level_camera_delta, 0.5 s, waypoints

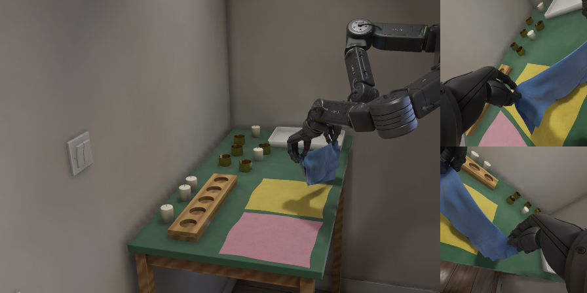R 364 596 1601, 0 100 0, -82 0 57, 0, tips 13 39 104, 17 48 106, 6 46 107, -10 39 102, -23 40 92. L 231 595 1465, 1 100 1, 71 0 -70, 0, tips 17 -38 104, 18 -51 105, 3 -40 107, -11 -39 102, -23 -40 92. Base. Camera 749, -2 35 94, 100 5 0

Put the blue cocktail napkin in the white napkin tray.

R499501501500500500500t504531482i500482492m498488494r500500500l500500500 L499501501500500500500t500472483i499517493m502511493l500499500 B533520410
